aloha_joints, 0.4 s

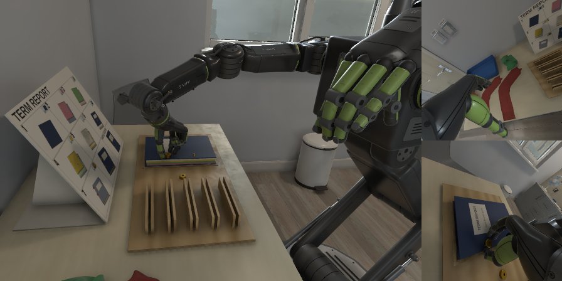R joints 89 10 -112 38 -79 112 -10, 548 -223 50, 1 0 -100, -81 -58 -1, 28, tips 15 25 124, 24 68 125, 6 68 125, -10 41 66, -21 39 59. L joints 88 60 -42 112 77 -108 42, 443 299 341, 0 0 -100, -100 0 0, 96, tips 15 12 123, 21 -106 124, 4 -106 125, -13 -107 122, -28 -104 102. Torso joints 330. Base. Camera 760 540 466, -38 -82 -43, -92 39 6
[1.531, 1.039, -0.733, 1.955, 1.338, -1.891, 0.737, 1.00, 0.015, 0.012, 0.123, 0.021, -0.106, 0.124, 0.004, -0.106, 0.125, -0.013, -0.107, 0.122, -0.028, -0.104, 0.102, 1.554, 0.182, -1.959, 0.668, -1.381, 1.946, -0.178, 0.29, 0.015, 0.025, 0.124, 0.024, 0.068, 0.125, 0.006, 0.068, 0.125, -0.010, 0.041, 0.066, -0.021, 0.039, 0.059, 0.330, 0.000, 0.000, 0.000]

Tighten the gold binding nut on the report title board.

[1.531, 1.039, -0.733, 1.955, 1.338, -1.891, 0.738, 1.00, 0.015, 0.012, 0.123, 0.021, -0.106, 0.124, 0.004, -0.106, 0.125, -0.013, -0.107, 0.122, -0.028, -0.104, 0.102, 1.666, 0.313, -2.042, 1.164, -1.617, 1.765, -0.494, 0.30, 0.015, 0.025, 0.124, 0.024, 0.068, 0.125, 0.006, 0.069, 0.125, -0.010, 0.041, 0.066, -0.021, 0.039, 0.059, 0.330, 0.000, 0.000, 0.000]
